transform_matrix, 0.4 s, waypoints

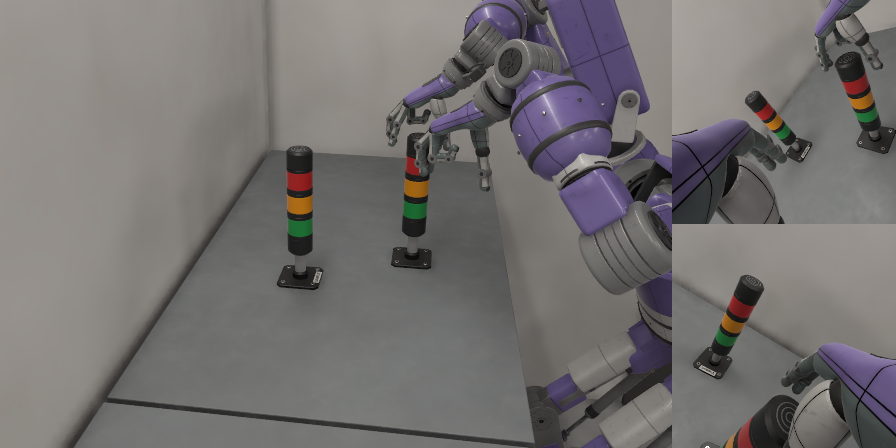R 445 -130 265, 1 0 -100, 95 -31 1, 93, tips 14 -7 124, 24 101 126, 7 101 125, -10 41 66. L 433 141 301, 0 0 -100, -75 66 0, 91, tips 15 7 124, 24 -100 126, 7 -100 125, -10 -40 66. Base. Camera 683 1193 718, -5 -90 -43, -100 5 1
right matrix: 0.307 0.952 0.011 0.445 0.952 -0.307 0.005 -0.130 0.008 0.009 -1.000 0.265; gripper: 0.093; thumb: 0.014 -0.007 0.124; index: 0.024 0.101 0.126; middle: 0.007 0.101 0.125; ring: -0.010 0.041 0.066
left matrix: -0.660 -0.752 0.001 0.433 -0.752 0.660 -0.004 0.141 0.002 -0.004 -1.000 0.301; gripper: 0.091; thumb: 0.015 0.007 0.124; index: 0.024 -0.100 0.126; middle: 0.007 -0.100 0.125; ring: -0.010 -0.040 0.066
base: 0.000 0.000 0.000

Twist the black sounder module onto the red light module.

right matrix: 0.299 0.954 0.010 0.445 0.954 -0.299 0.005 -0.135 0.008 0.008 -1.000 0.311; gripper: 0.092; thumb: 0.015 -0.007 0.124; index: 0.024 0.100 0.125; middle: 0.006 0.101 0.125
left middle: 0.007 -0.099 0.125; ring: -0.010 -0.041 0.065
